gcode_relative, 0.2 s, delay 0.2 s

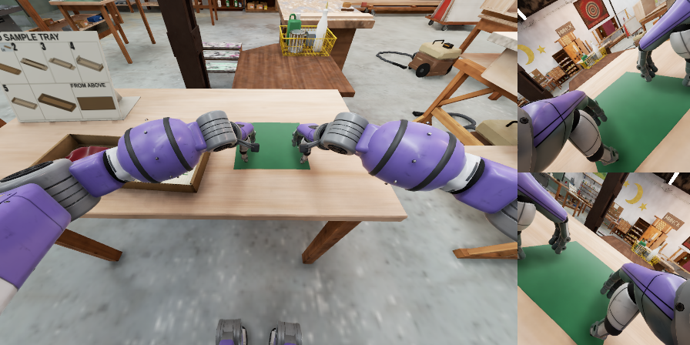R 590 -113 867, 15 7 -99, 96 22 17, 54, tips 14 9 125, 21 78 125, 4 79 125, -13 79 121. L 587 56 868, 16 -7 -99, -97 20 -17, 53, tips 16 -11 125, 21 -78 125, 4 -79 125, -13 -79 122. Base. Camera 172 3 1274, 62 3 -79, 4 -100 0

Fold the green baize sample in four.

T1 G91 G1 X21.2 Y-2.7 Z2.3 A-1.1 B2.6 C-1.3 S49.4
T1 M100 (thumb) -0.1 1.5 0.0
T2 G91 G1 X17.9 Y8.2 Z1.4 A0.8 B2.6 C2.6 S48.8
T2 M100 (thumb) 0.1 -1.5 -0.2
